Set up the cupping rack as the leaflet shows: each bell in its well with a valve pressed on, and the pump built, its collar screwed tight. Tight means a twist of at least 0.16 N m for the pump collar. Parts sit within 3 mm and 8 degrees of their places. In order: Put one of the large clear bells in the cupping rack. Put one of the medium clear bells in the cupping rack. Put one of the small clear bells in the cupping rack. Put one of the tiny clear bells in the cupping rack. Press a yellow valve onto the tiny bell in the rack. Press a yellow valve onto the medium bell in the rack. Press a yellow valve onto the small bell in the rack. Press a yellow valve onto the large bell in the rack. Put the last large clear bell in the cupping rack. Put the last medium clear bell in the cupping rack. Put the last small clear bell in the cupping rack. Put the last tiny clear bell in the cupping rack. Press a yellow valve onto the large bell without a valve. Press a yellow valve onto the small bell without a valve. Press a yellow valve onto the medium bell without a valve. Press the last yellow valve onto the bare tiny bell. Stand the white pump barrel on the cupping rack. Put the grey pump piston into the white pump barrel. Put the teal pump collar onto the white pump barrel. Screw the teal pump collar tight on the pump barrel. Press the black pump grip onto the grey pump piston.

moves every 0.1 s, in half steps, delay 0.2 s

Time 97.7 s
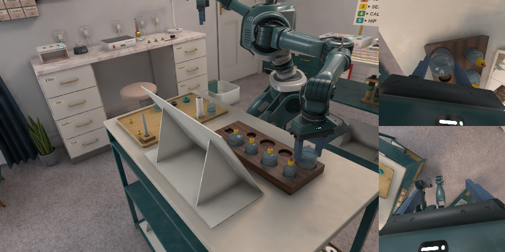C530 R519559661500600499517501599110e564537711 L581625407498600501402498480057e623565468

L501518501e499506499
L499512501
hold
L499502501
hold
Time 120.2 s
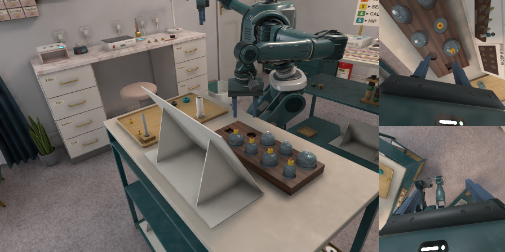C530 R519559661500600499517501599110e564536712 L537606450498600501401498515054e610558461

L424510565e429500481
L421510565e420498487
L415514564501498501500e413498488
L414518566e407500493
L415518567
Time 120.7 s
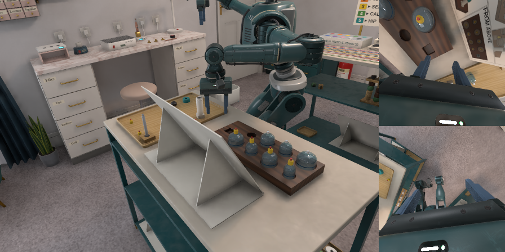C530 R519559661500600499517501599110e564536712 L514610468498600502401498513054e589557457

L417516566
L417514566
L415514567500498500500
L419514566
L438524551
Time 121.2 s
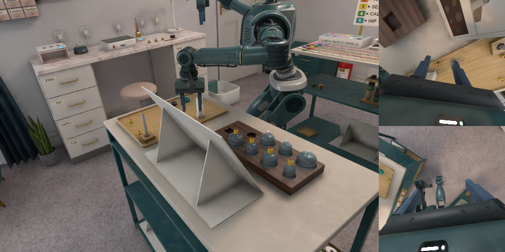C530 R519559661500600499517501599110e564536712 L491614486499600502401498512054e561558459

L463532531
L484522515
hold
L500500500
hold
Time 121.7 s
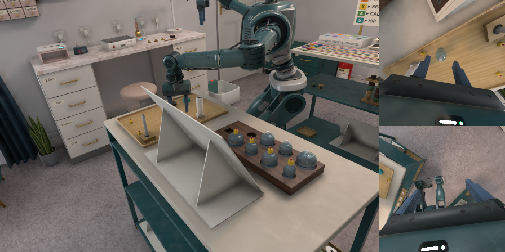C530 R519559661500600499517501599110e564536712 L482619494498600502401498512054e550559464

L500504500
L501518501
L501534501e497498500
L501540501
L501538501
L504536502
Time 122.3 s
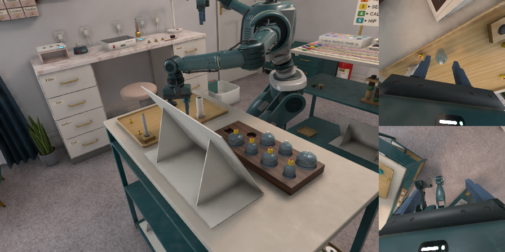C530 R519559661500600499517501599110e564536712 L482626495498600502401498512054e550559464

L501530501
L500518500
hold
hold
L501500499500500500468
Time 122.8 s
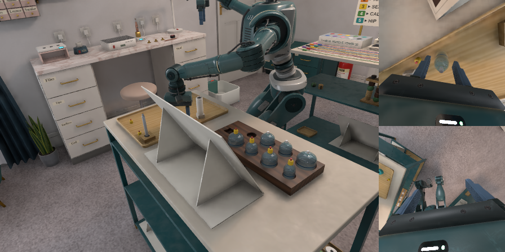C530 R519559661500600499517501599110e564536712 L482632495498600502401498512054e549561464

hold
hold
hold
hold
hold
hold
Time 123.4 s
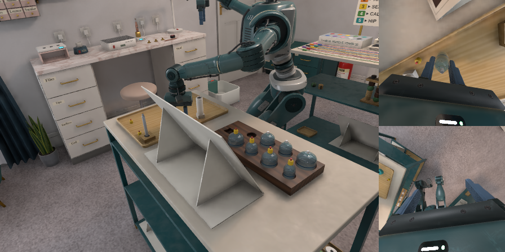C530 R519559661500600499517501599110e564536712 L482632495498600502401498512033e549561464

hold
L503470500
L510440496
L532426484
L556430470500502500500
L573452458500508500500
L583478451500514500500
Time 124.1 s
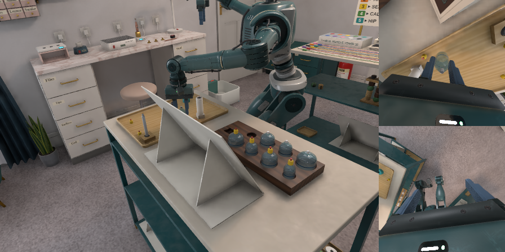C530 R518559661500600499517501599110e564536712 L487619492498600502401498512033e558558460

L590494447500516497500
L593498447500516497500e601498489
L587498447500516500500e599500496
L583496445500516500500e598502503
L584498447500516500500e594500511
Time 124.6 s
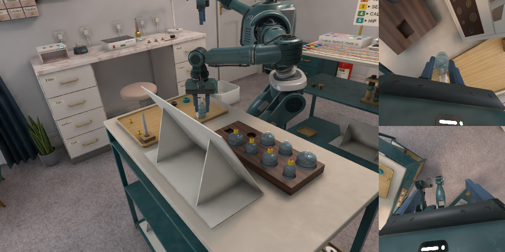C530 R519559661500600499517501599110e564537712 L511614479498600502403498525033e586557456

L589500449499514499500e597500517
L590504447499514499500
L590506447501514499500
L589508449501512499500e582500533
L580510454499510499500
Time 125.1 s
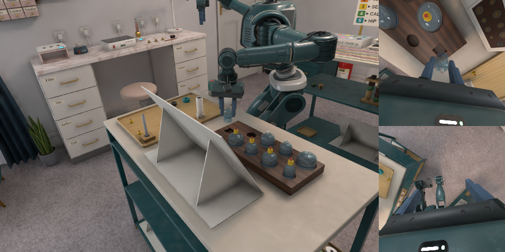C530 R519559661500600499517501599110e564536712 L538615462498600502408497540033e612556462

L555522468
L529532484
L509524495
L501508499500500500500
hold
